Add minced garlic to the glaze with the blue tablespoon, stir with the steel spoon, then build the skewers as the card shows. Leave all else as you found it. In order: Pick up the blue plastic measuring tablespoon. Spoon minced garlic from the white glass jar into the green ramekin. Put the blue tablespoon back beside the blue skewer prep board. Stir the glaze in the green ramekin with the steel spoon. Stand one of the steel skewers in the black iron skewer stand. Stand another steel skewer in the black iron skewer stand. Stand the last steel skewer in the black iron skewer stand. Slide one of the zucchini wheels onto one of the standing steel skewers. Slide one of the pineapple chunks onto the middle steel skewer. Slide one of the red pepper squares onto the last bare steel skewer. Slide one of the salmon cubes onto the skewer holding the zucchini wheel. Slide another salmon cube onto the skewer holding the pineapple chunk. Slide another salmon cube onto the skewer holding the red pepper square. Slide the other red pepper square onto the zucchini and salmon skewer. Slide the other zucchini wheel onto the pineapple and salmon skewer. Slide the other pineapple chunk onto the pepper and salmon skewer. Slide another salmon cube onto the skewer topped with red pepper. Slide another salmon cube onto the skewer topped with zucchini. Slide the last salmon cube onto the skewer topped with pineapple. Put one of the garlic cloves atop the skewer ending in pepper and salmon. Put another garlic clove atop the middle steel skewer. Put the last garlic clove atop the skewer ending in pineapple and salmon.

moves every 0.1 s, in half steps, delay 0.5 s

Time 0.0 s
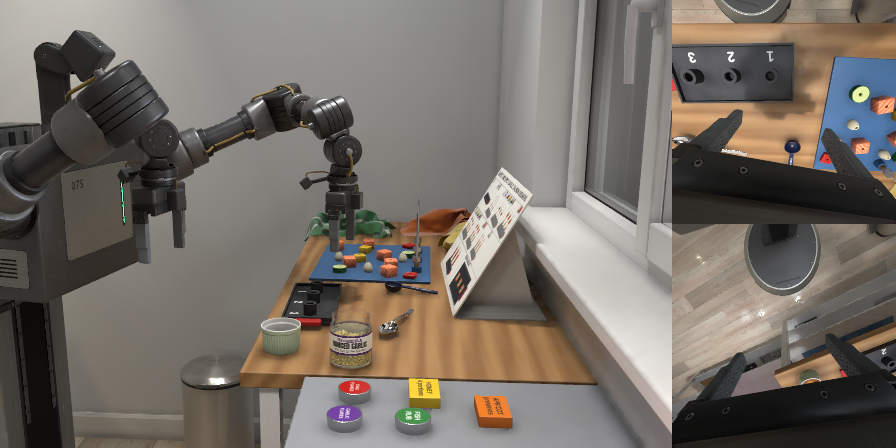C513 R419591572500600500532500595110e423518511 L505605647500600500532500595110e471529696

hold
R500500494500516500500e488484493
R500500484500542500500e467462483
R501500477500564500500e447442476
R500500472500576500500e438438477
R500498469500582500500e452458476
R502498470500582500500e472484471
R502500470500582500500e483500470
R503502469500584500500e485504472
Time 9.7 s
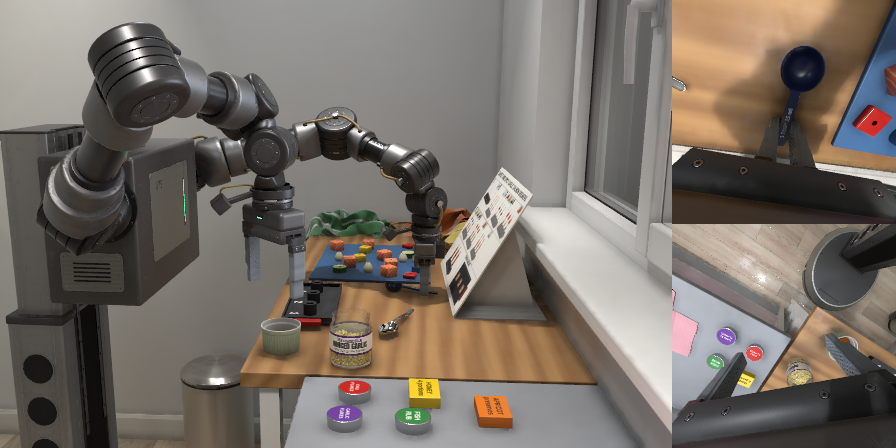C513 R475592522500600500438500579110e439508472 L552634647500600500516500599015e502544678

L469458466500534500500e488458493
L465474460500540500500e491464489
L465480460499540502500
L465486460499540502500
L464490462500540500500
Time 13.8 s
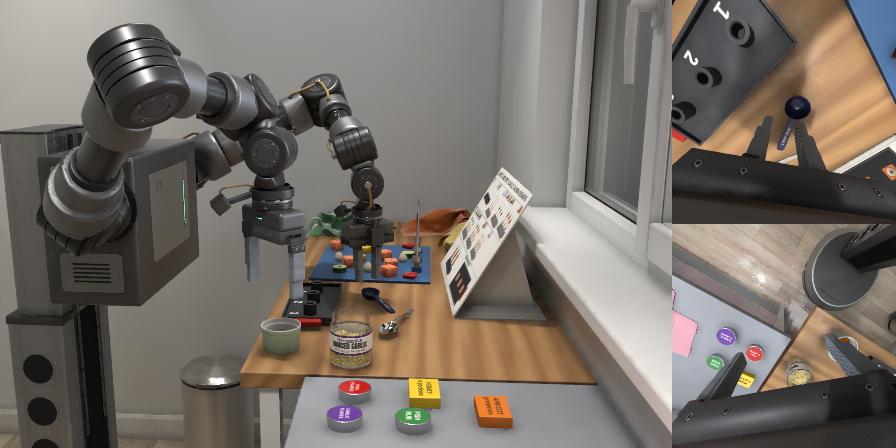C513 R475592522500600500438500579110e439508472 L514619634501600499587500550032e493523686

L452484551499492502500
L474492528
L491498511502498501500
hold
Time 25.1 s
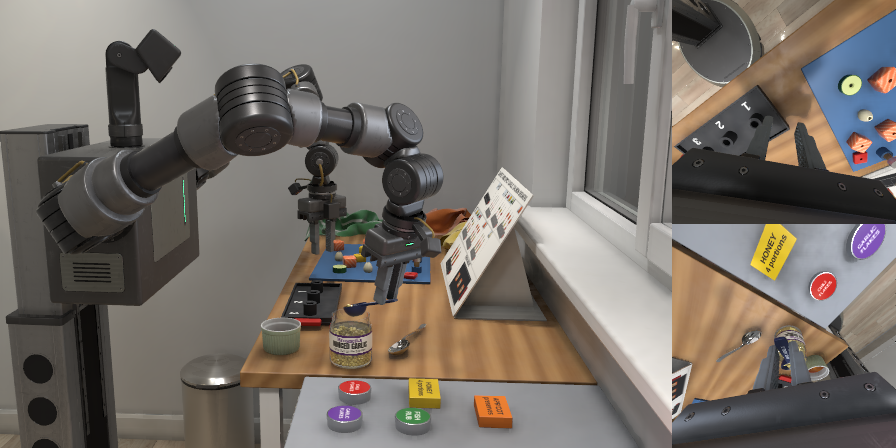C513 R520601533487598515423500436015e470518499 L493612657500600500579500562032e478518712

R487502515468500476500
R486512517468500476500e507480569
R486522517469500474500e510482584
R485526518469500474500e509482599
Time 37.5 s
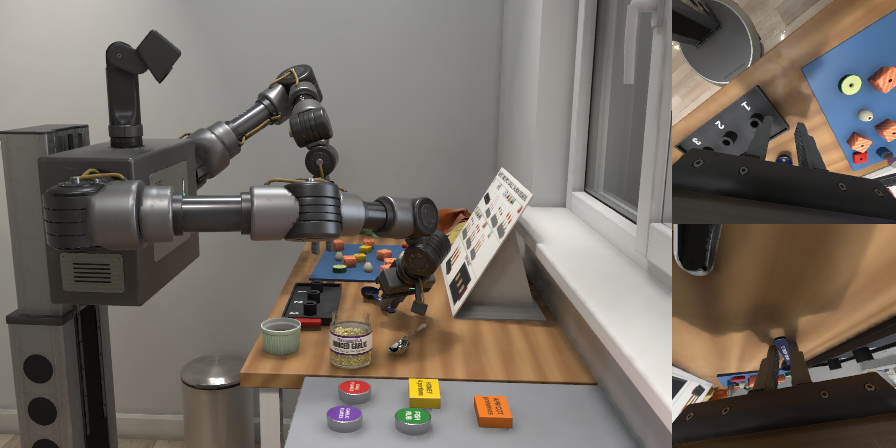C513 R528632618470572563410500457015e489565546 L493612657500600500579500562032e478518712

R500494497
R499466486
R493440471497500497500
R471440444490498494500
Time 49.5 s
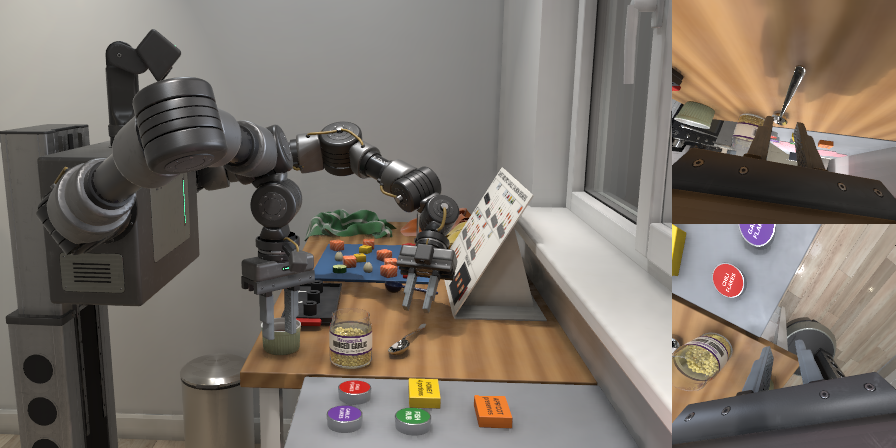C513 R477612523500600500421500438032e452523471 L539622580472571435592500460030e505552665

L495530488
L494538485502502501500
L494538485
L493532489
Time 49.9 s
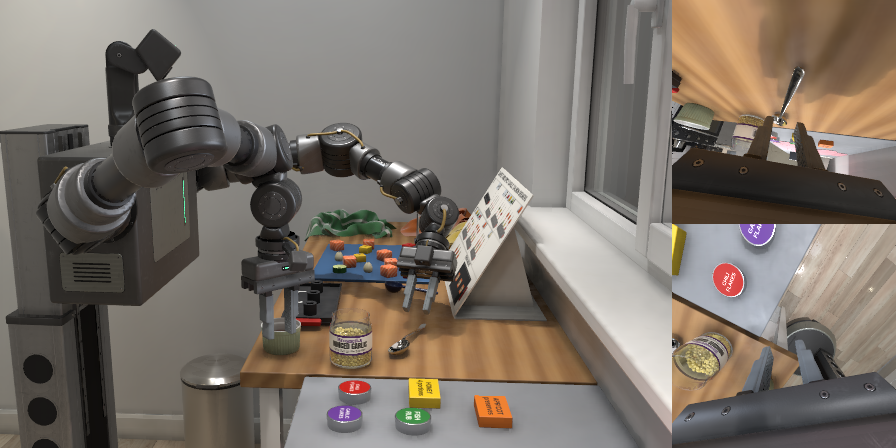C513 R477612523500600500421500438032e452523470 L539622580472571435592500460030e505552665

L494524492498500499470
L497512495
L498506499500500500500
hold
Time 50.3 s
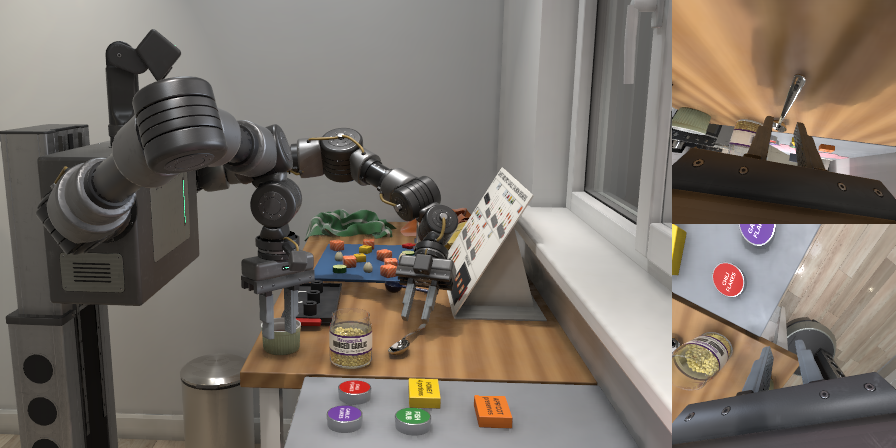C513 R477612523500600500421500438032e452523470 L538628577471571436591500459030e505557661

L500494500
L500466500
L497434500
L491406498e493432518
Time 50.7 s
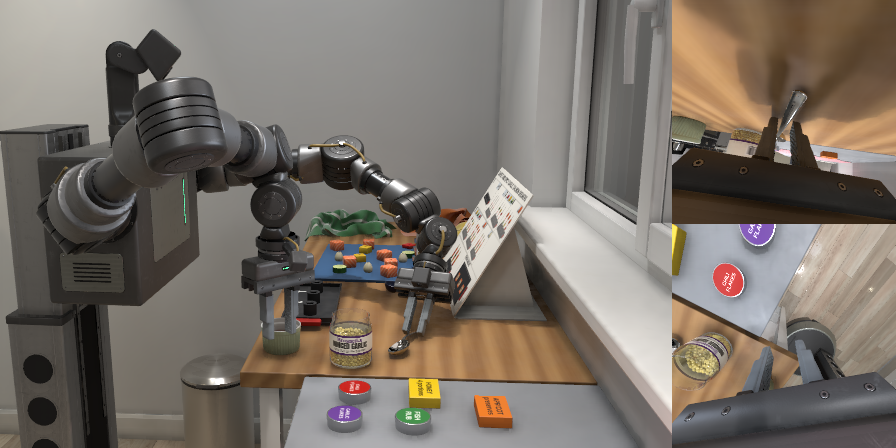C513 R477612523500600500421500438032e452523470 L537632576471570435591500459009e505559661

L484394494
L478392495500504494500
L474394494497510487500
L466402490494524469500
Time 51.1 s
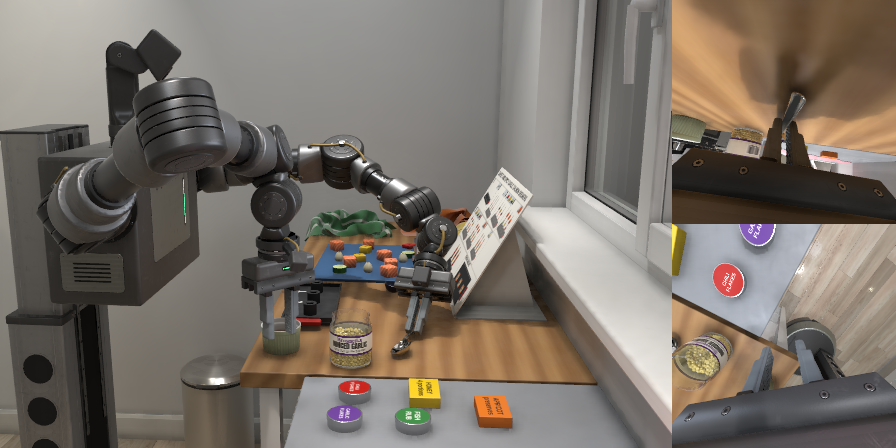C513 R477612523500600500421500438032e452523470 L537628576471571436591500459001e505555662

L458412488490538453500
L449424486491548443500
L445440485490550440500e462414505
L442456482493550440500
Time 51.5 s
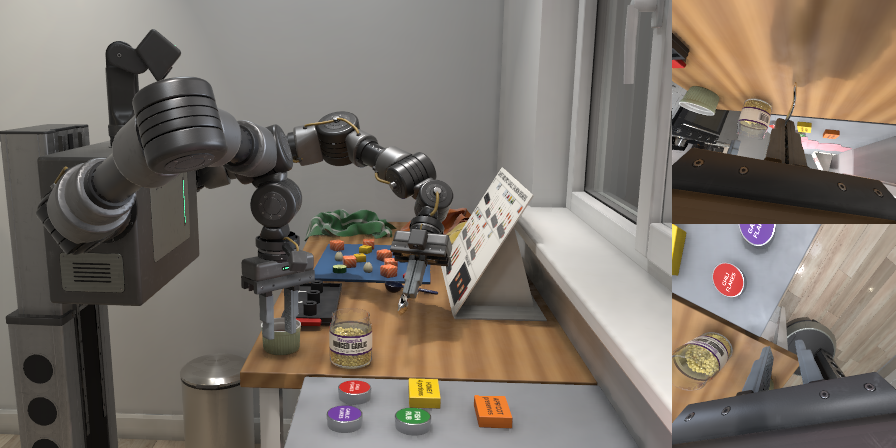C513 R477612523500600500421500438032e452523470 L534607575472571436591497458001e502539666

L437468481493550440500
L434478482496550439500
L434482482498552441500
L432488482502554442500
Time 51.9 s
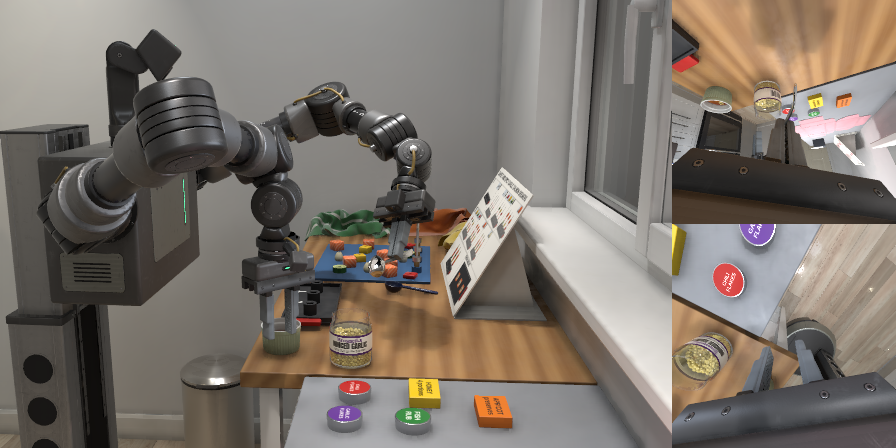C513 R477612523500600500421500438032e452523470 L525590572480576438569466436001e496522668

L432492482505554444500e450440466
L432496482506554443500e444440458
L434498482509554445500
L434502482512556445500
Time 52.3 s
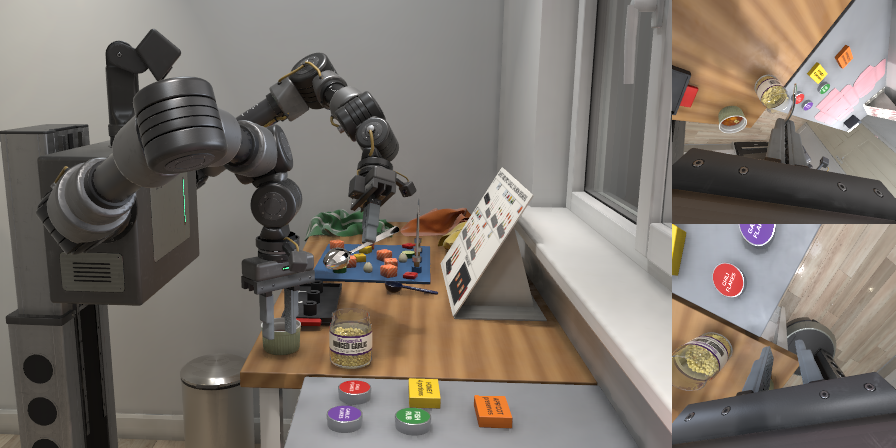C513 R477612523500600500421500438032e452523470 L512584569493580440522443421001e487508666

L436506483512556445500
L434512482514554446500
L434514482517554449500e429462432
L440514484517548454500e432468435
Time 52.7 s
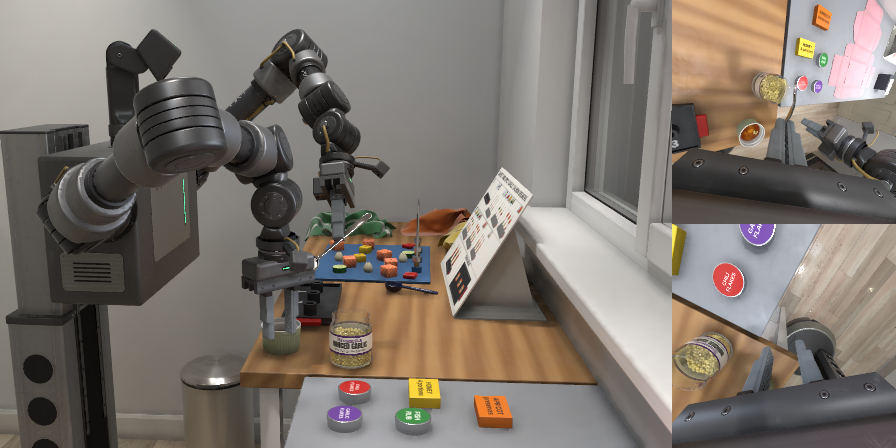C513 R477612523500600500421500438032e452523471 L498582565504583444467448421001e476496658

L452512489512536463500e458484454
L474508494507520480500e485496477
hold
L500500500
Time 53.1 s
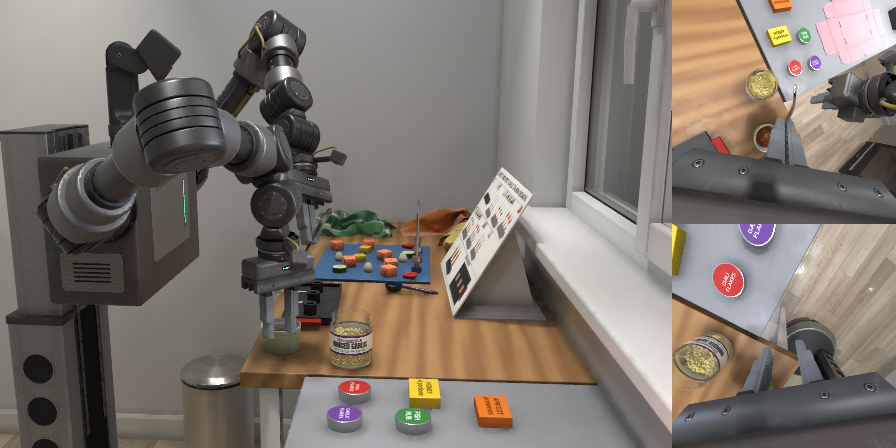C513 R477612523500600500421500438032e452523471 L485584561516584448423477440001e463487646

hold
hold
Le532518514
Le563536524
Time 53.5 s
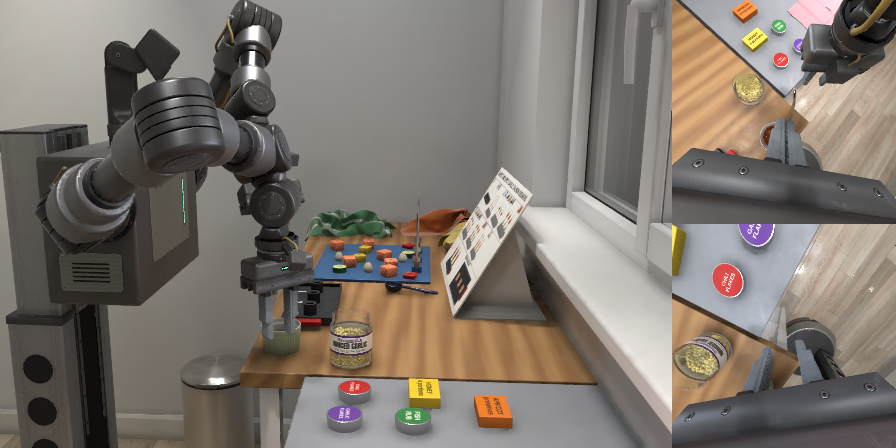C513 R476612523500600500421500438032e452523470 L476586559523584451409500458001e458485639

Le576548527
Le571552521
Le571558515
Le568562510
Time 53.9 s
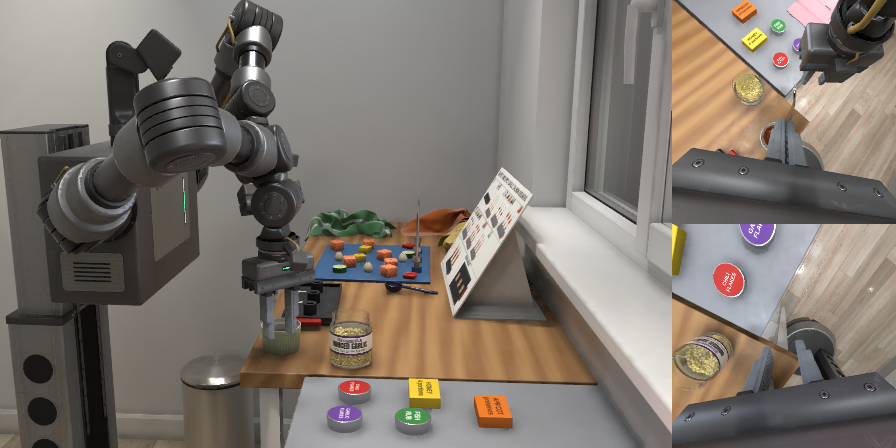C513 R477612523500600500421500438032e452523470 L476586559523584451410500457001e460486640

Le563566503
L500506500500502494500e547556497
L500512503500508487500e520530488
L495520503500512479500
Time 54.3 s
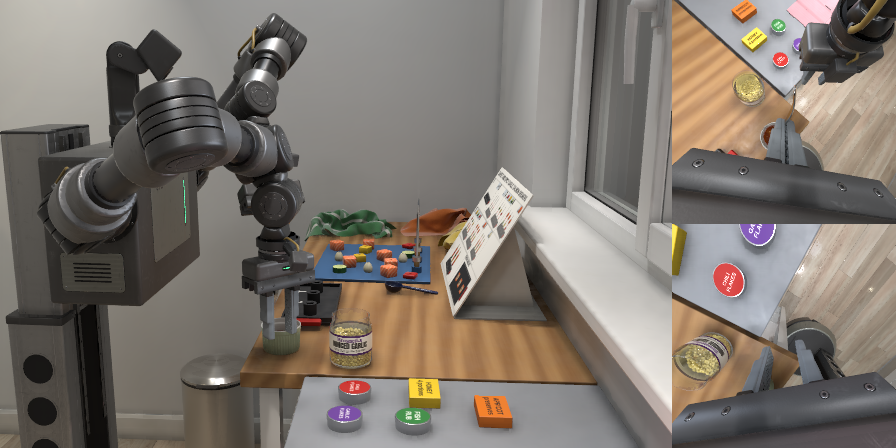C513 R477612523500600500421500438032e452523470 L477586559523584451409500458001e475497645

L495526503502514473500
L495534503501512474500
L497544500500508484500
L499556502
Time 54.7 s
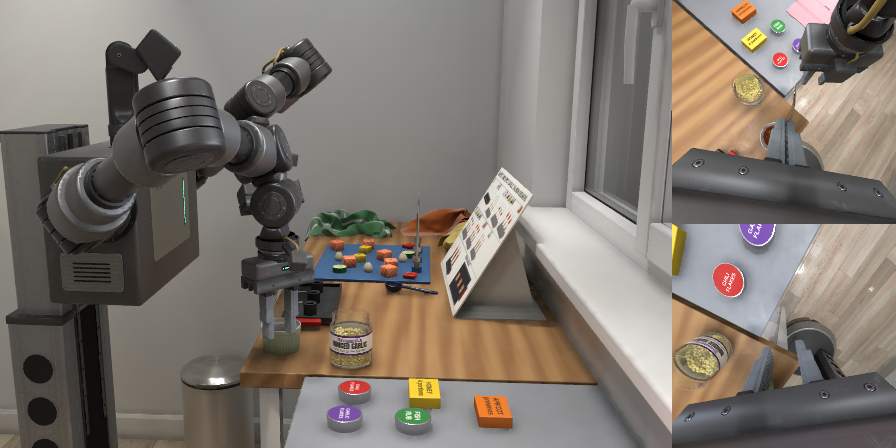C513 R477612523500600500421500438032e451523470 L477587559524583450409502459001e484508645

L502558501
L506546505
L516528508
L518512513
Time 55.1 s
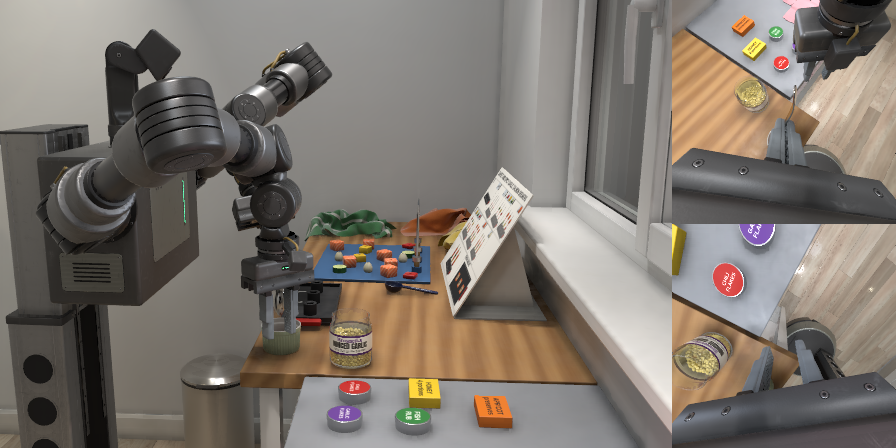C513 R477612523500600500421500438032e452523470 L476592559533579448407516466001e483508640

L504502514
L482500509
L469498497
L469500487
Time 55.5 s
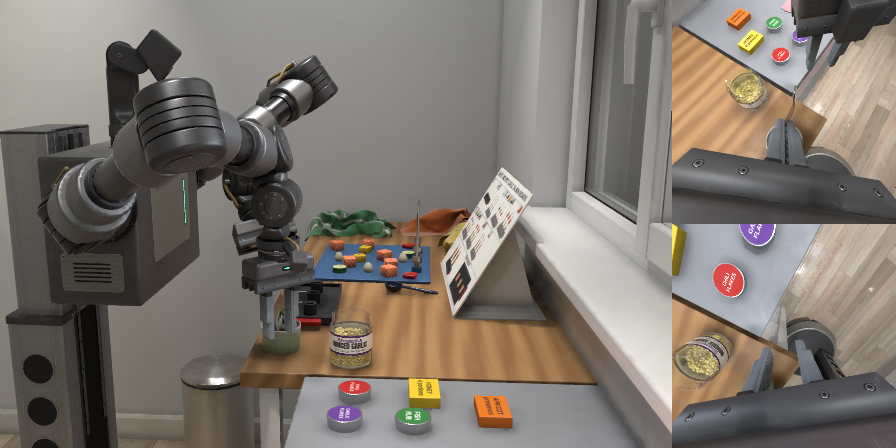C513 R477612523500600500421500438032e452523470 L476603560534578448407518468001e488516635

L478500479
L492500478
L508498484
L522500492500502500500
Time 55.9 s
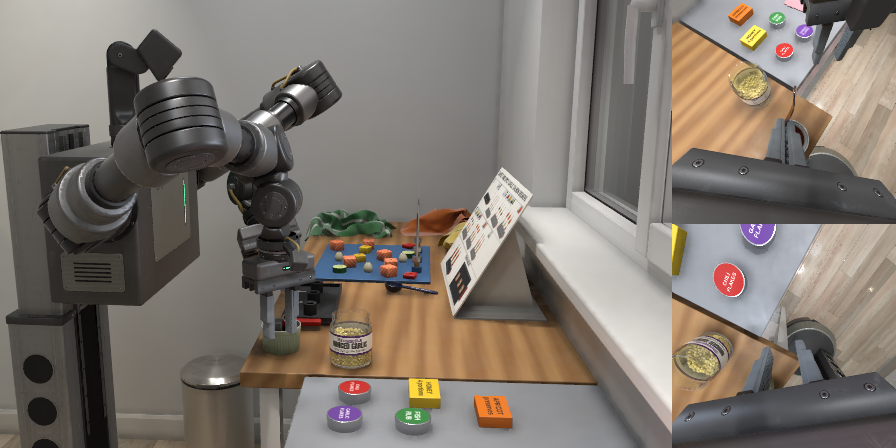C513 R477612523500600500421500438032e452523470 L476604562534578448407518467001e487516635

L530500504e515506526
L528500513e514502530
L520498520e511502527
L506498521
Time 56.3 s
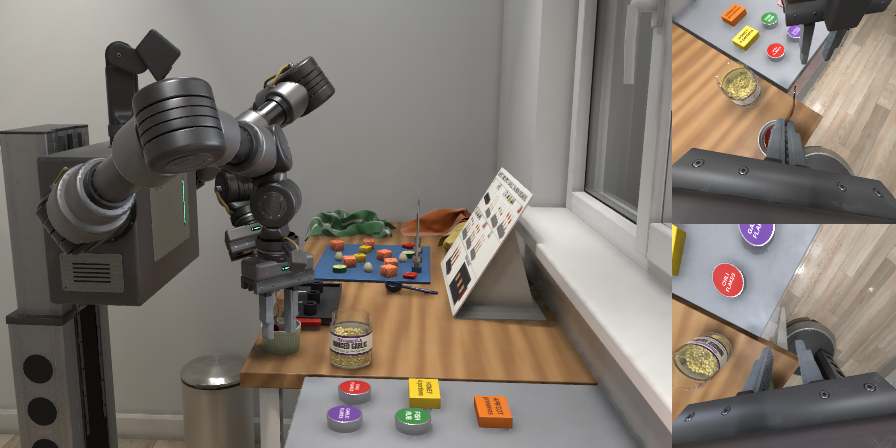C513 R477612523500600500421500438032e452523470 L473604558534578448407519467001e485516630

L492498519
L478500510
L469500497
L470500486
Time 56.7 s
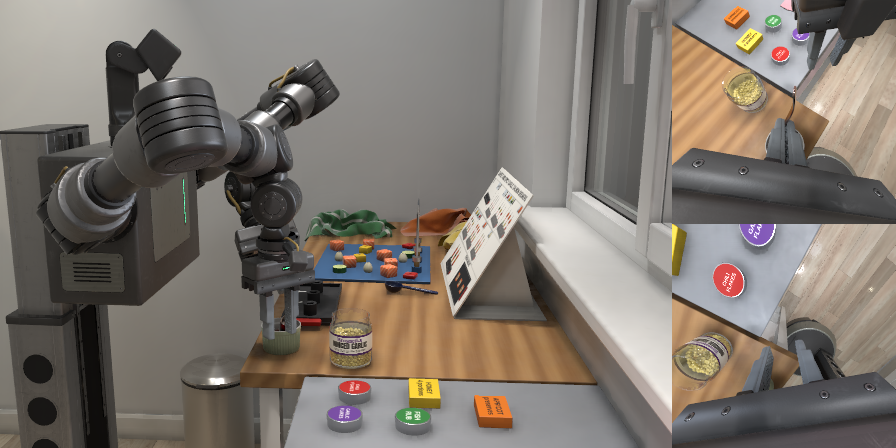C513 R477612523500600500421500438032e452523470 L478604559533578448407519468001e488517636

L480500480
L494500479
L508500484
L522500492
